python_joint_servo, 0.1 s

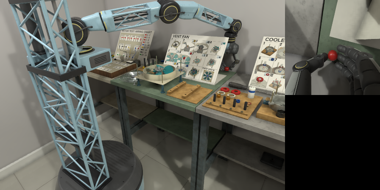R joints 42 79 17 35 -15 66 -129, 826 -565 846, 6 2 -100, -11 99 1, 26, tips 0 -25 176, 30 21 177, 0 24 179, -30 19 177. Torso joints 556. Camera -541 -923 1322, 68 58 -45, 61 -79 -8
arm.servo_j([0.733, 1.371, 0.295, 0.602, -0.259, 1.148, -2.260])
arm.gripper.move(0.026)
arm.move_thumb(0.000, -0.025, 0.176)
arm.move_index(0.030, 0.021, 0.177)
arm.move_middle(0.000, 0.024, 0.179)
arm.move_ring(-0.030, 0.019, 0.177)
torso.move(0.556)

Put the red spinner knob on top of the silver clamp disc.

arm.servo_j([0.764, 1.356, 0.340, 0.568, -0.248, 1.186, -2.399])
arm.gripper.move(0.011)
arm.move_thumb(0.000, -0.018, 0.173)
arm.move_index(0.030, 0.020, 0.177)
arm.move_middle(0.000, 0.016, 0.176)
arm.move_ring(-0.030, 0.018, 0.176)
